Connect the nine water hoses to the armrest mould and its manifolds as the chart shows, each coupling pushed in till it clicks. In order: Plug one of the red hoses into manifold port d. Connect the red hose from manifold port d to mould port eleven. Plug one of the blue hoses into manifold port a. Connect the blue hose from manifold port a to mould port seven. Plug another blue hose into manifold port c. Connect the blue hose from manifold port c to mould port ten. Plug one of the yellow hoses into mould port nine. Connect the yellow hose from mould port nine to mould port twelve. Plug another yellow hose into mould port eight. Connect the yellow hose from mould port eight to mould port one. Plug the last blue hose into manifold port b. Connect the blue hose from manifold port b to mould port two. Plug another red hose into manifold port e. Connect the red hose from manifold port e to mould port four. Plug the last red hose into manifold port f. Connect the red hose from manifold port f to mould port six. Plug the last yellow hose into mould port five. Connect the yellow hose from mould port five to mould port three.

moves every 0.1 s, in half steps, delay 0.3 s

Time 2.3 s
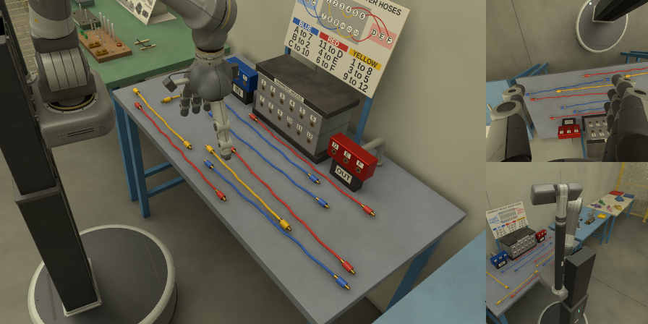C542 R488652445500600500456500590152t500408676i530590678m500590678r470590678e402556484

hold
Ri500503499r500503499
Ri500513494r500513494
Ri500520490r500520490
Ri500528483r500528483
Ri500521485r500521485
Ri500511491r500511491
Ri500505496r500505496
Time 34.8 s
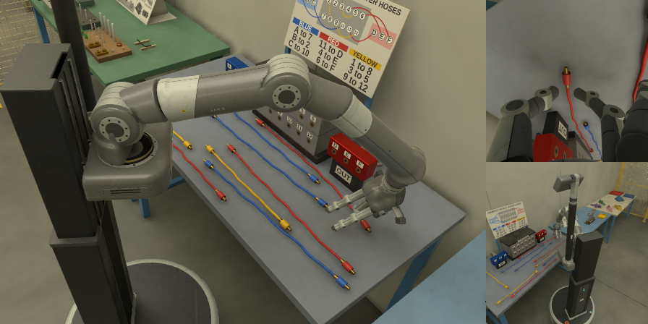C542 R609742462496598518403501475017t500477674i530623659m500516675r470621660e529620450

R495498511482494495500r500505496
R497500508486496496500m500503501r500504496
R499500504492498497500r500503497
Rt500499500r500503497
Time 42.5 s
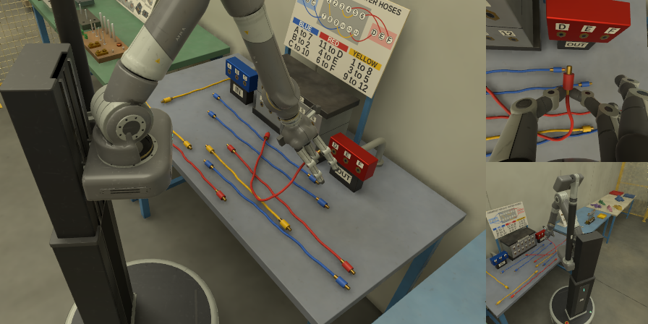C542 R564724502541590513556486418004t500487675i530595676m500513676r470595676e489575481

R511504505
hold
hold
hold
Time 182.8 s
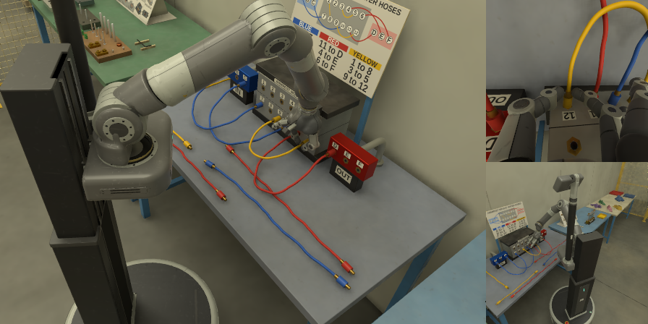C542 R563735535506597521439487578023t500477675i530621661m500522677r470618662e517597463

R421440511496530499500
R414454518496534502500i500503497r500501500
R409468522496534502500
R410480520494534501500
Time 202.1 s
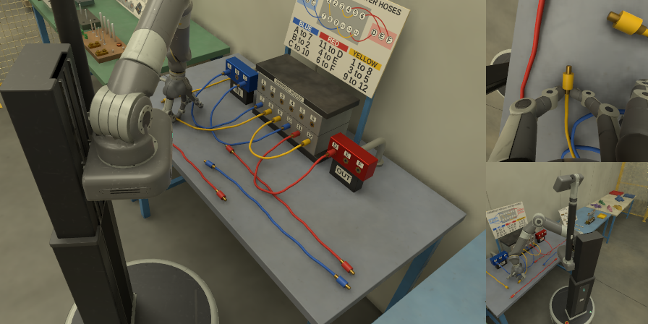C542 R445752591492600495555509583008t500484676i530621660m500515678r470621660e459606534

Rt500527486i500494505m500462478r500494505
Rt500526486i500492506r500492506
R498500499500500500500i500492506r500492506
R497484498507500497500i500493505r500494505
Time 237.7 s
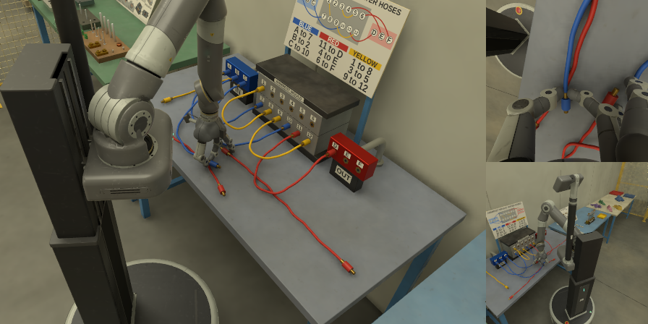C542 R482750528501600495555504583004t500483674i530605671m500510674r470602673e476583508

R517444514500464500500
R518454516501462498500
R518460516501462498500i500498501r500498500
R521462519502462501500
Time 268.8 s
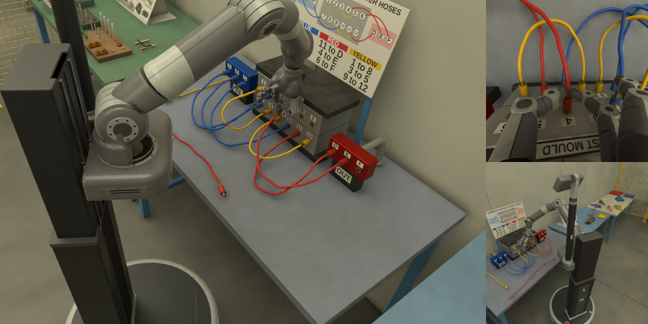C542 R546718558496599514442487580004t500487675i530594677m500514676r470598675e512595475

R512498510505496496500
R514498511502498497500
R517496514
R520496518
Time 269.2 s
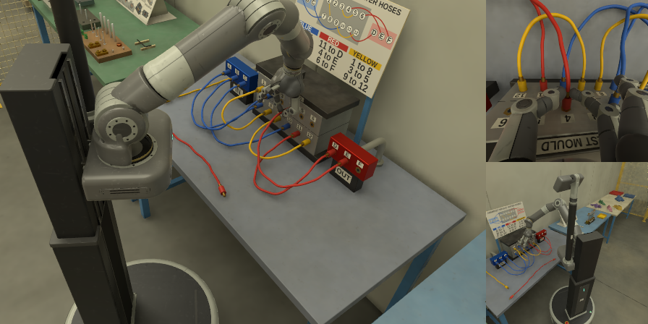C542 R547718559498599516439486578004t500487675i530594677m500514676r470598675e512595475

R521496519
R520498518
R523496520
R503502502500500500500
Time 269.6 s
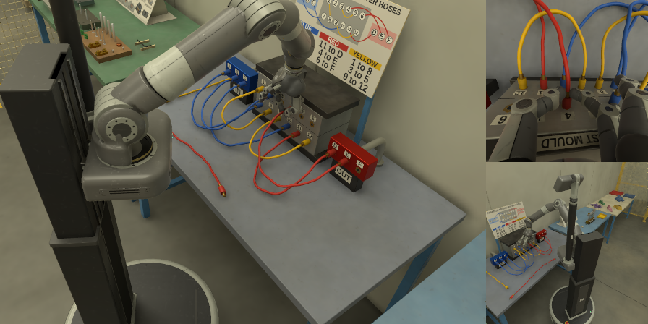C542 R548718560497599515439487578004t500487675i530594677m500514676r470598675e513596476

R502500501501500498500
hold
hold
R504498505
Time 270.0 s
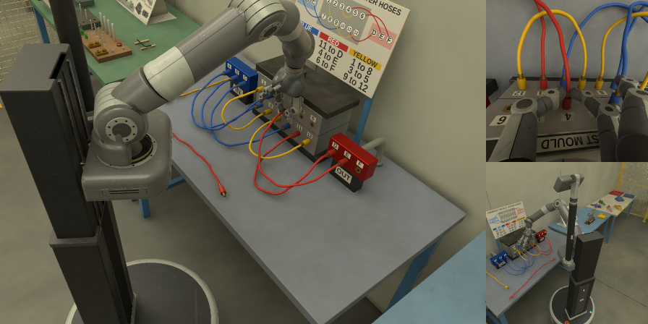C542 R548718560497599515438486578004t500487675i530594677m500514676r470598675e513595475

hold
R502496504501500498500
R501496503
R498496499501500498500
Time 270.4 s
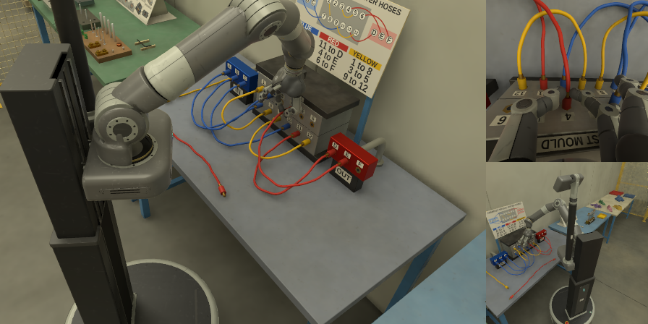C542 R548718560497599515439487578004t500487675i530594677m500514676r470598675e513595475

R497496498
hold
hold
Rt500523488i500503499m500467482r500501499
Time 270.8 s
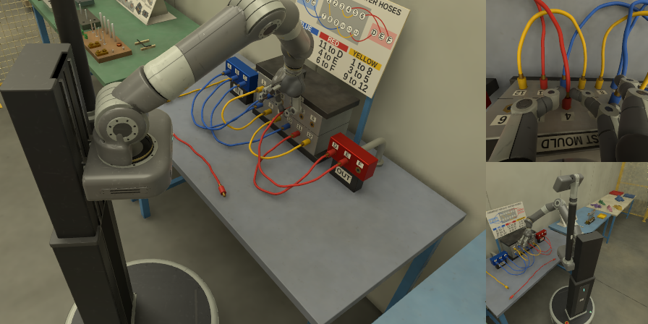C542 R548718559498599516438487578004t500487675i530594677m500514676r470598675e512594475

R497496498t500510494i500514493m500482492r500511494
R495494497t500494499i500524486m500502500r500516490
R493492496t500487500i500522486m500511502r500516490
R491484492t500487501i500518487m500513503r500515489
R489474491500502500500m500510502r500513490
R475458479500514500500t500496501m500504501
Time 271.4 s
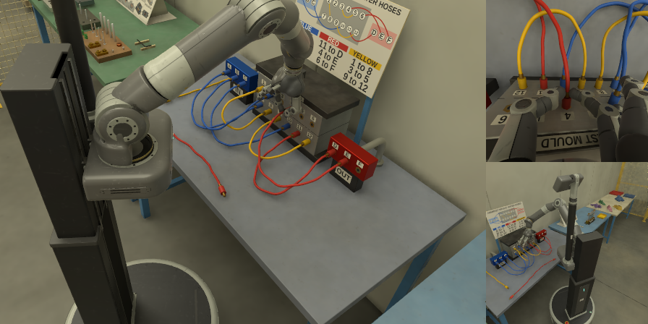C542 R547717559498599516438487578007t500483675i530612667m500514676r470610669e512594475

R461446465498526499500
R451456451497534501500m500499500
R449476446497536501500
R454490446494538501500
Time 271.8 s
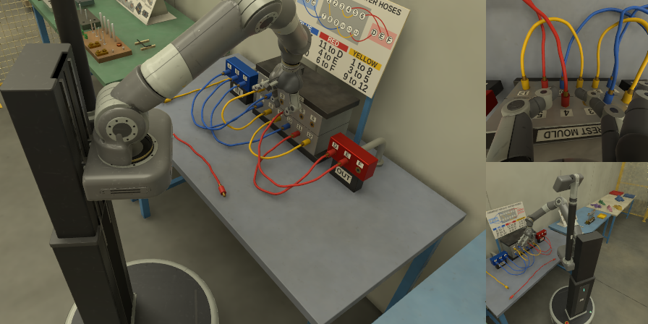C542 R543710556500599516444487582029t500473676i530623658m500525678r470624658e505584471

R453494451494538501500
R454496453496536502500
R460498452497536501500
R461500453497536501500
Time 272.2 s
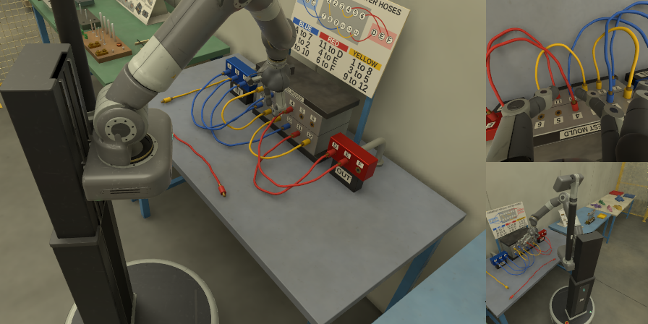C542 R533705544504599513470489595029t500473676i530623658m500525678r470625657e492573468

R460500455496536502500
R461500458496536502500
R462500459496536502500
R462500459496536502500
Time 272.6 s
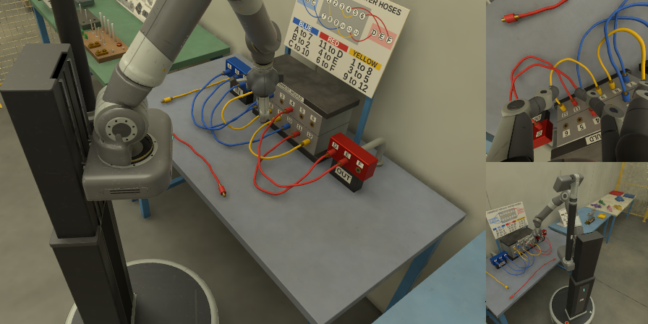C542 R523705534507599510497491600029t500473676i530623658m500524678r470625657e482566466

R463500457496536502500
R463500457496536502500
R463502457498536503500
R464510460498538503500
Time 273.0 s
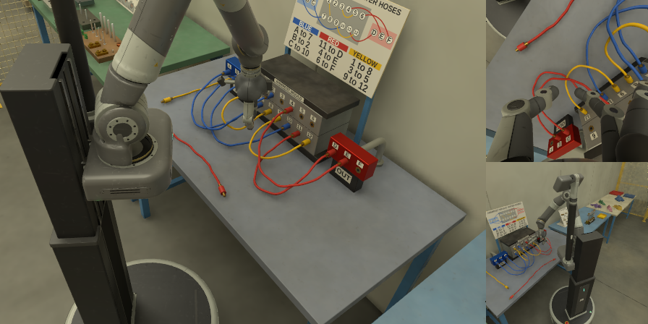C542 R515705525508600505525493596029t500473676i530623658m500524678r470625657e473561466

R466520461498538503500
R469530463498536503500
R470538466498536503500
R473546468498536503500
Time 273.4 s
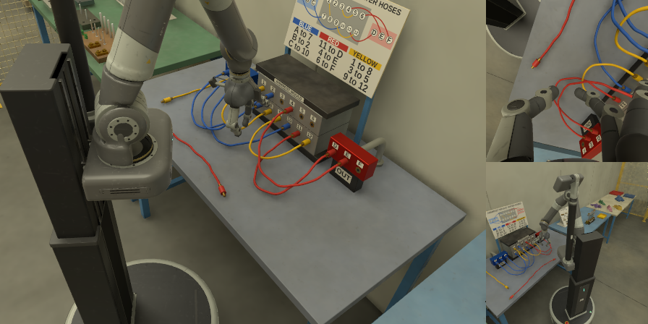C542 R507706515507600502552495585029t500473676i530623658m500524678r470625657e466559465

R474550471498536503500
R475554472498536503500
R475560472498536503500
R478568471499536502500
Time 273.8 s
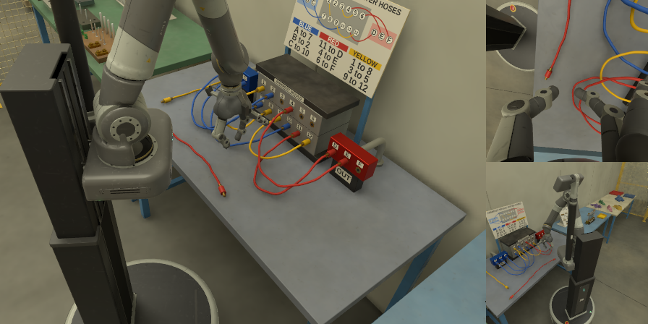C542 R501715508505600499574497567029t500473676i530623658m500524678r470625657e470561469

R478572471499534502500
R483570479499526502500
R487562487500516500500
R494546494
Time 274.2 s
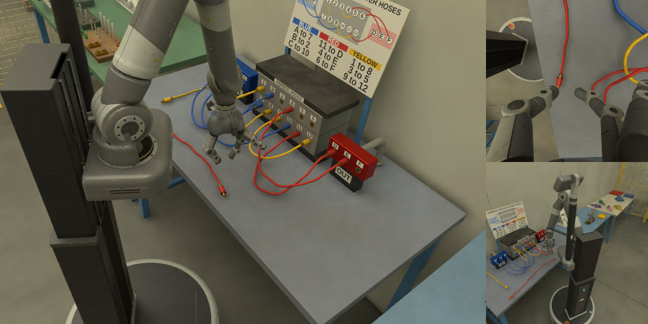C542 R495730501501600496590500544029t500473676i530623658m500524678r470625657e478568480

R499528497501502498500
R501512498
hold
hold
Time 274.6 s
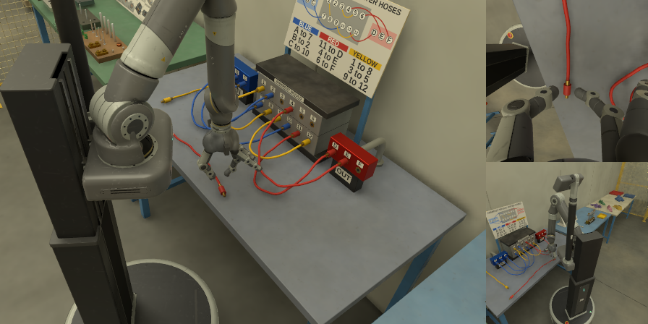C542 R493742499500600496594501534029t500473676i530623658m500524678r470625657e483575492

hold
hold
R500508500
R501520498
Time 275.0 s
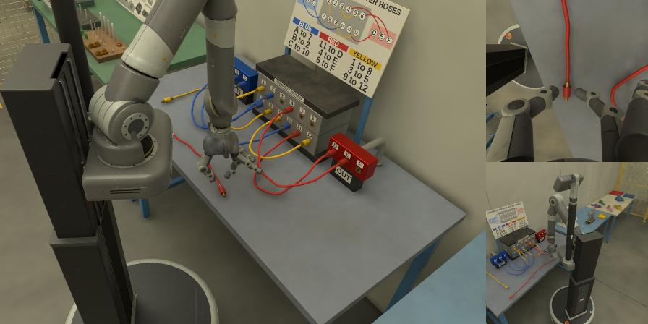C542 R493743499501600496594500534029t500473676i530623658m500524678r470625657e483576492

R501530498499498502500
R501534498
R501530498
R500524500
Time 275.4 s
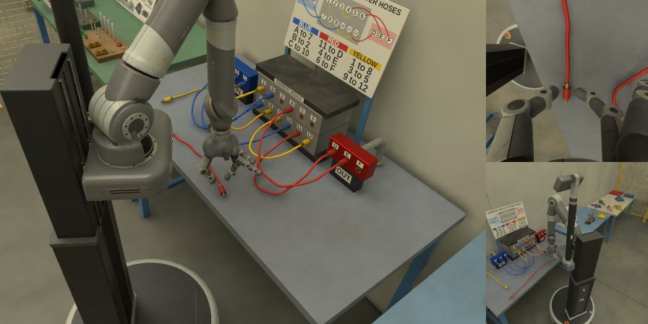C542 R493747499500600496594501535029t500473676i530623658m500524678r470625657e485579496

R500516500
R500510500
R500504500
Rm500501500
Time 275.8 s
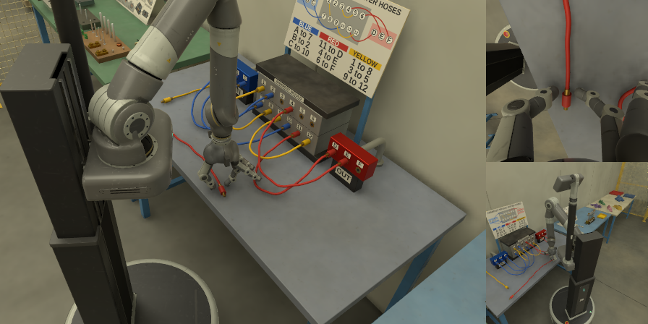C542 R493752499500600496594502535029t500473676i530623658m500524678r470625657e487584501

hold
hold
R500502500501500503500t500505500m500496500
R500502500499500504500
R500504500498500506500t500505500
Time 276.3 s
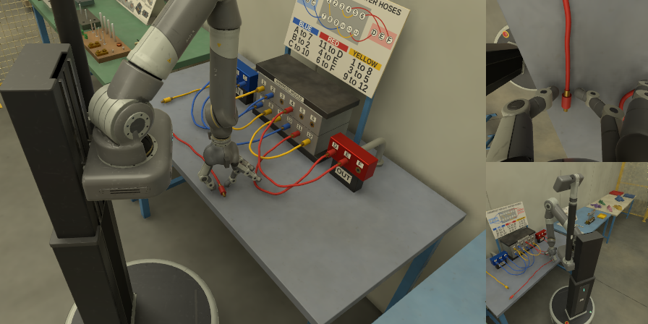C542 R494752499500600496594501535028t500473676i530623658m500524678r470625657e487585502

R500504500497500508500t500505500m500496501
R498506499497500508500t500505500
R498506499497500508500t500505500m500497501
R497506498t500505500m500497501
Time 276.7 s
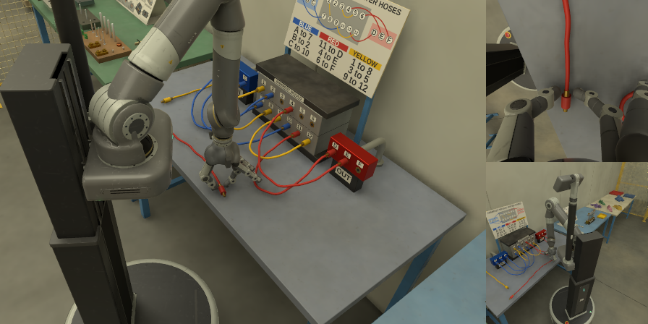C542 R494753499497600496594504535020t500478676i530623658m500521677r470625657e491585497

R497506498498500503500t500505500m500496501
Rt500505500
Rt500501500m500501501
Rt500510495i500499500m500486494r500498502
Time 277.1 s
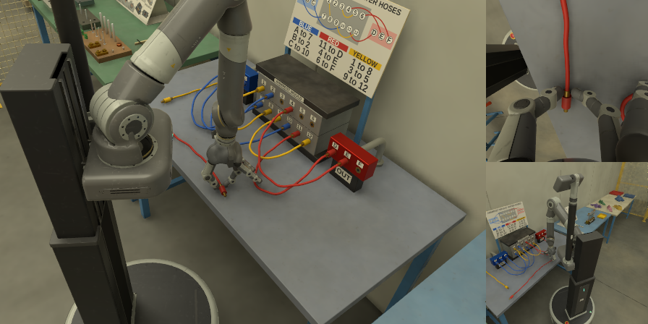C542 R494753499494600495594508535010t500483676i530623658m500516677r470625657e494585494

Rt500520490i500496503m500471486r500495504
Rt500527485i500493506m500461477r500491507
Ri500493505m500462478r500492506
Ri500494504r500492506
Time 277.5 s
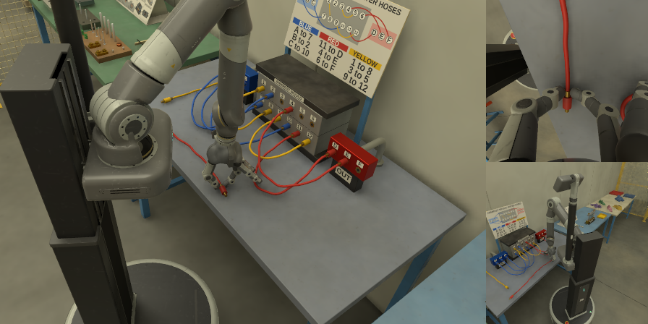C542 R494753499493600494593508535006t500486676i530621660m500515677r470624658e494585494

Ri500495503m500463479r500492506
R497490498501500496500i500492505
R494470498503498488500i500492505r500492505
R498442503503498488500i500492505r500492505
